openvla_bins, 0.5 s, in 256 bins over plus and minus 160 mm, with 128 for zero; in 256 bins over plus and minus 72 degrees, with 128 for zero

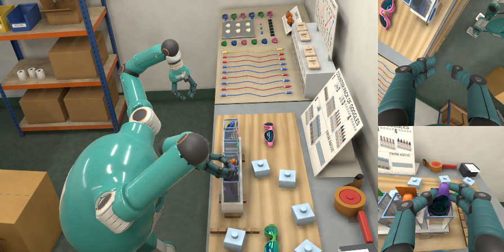R 149 151 1443, 95 31 4, -12 48 -87, 17, tips 0 -14 144, 12 22 145, -12 19 146. L -10 -131 1750, 28 77 57, -87 45 -18, 16, tips 0 17 145, 12 -16 146, -12 -16 147. Base. Camera 1220, -11 -79 -60

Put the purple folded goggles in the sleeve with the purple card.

129 140 137 128 129 127 4 128 128 129 128 128 128 128 128 128 128 128 128 128 128 128 32 128 128 128 128 128 128 128 128 128 128 128 128
